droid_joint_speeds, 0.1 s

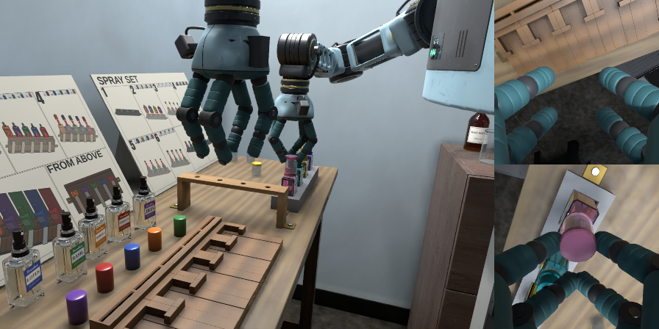R joints 54 56 -68 131 -110 96 -124, 348 -172 112, 0 0 -100, 97 25 0, 20, tips 19 -17 130, 19 19 131, -19 5 131, -19 -5 131. L joints 84 56 -80 117 -90 97 -64, 421 196 206, 0 0 -100, -57 -82 0, 32, tips 19 24 131, 19 -24 131, -19 -24 131, -19 24 131. Torso joints 696. Base. Camera 349 613 301, 11 -96 -27, -99 -13 4

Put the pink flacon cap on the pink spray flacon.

[-0.02, -0.02, -0.03, -0.03, -0.04, -0.03, -0.01, 0.96, 0.000, 0.000, 0.000, 0.000, 0.000, 0.000, 0.000, 0.000, 0.000, 0.000, 0.000, 0.000, 0.00, -0.01, 0.00, -0.01, 0.00, 0.00, 0.00, 0.71, 0.000, 0.000, 0.000, 0.000, 0.000, 0.000, 0.000, 0.000, 0.000, 0.000, 0.000, 0.000, 0.000, 0.000, 0.000, 0.00]
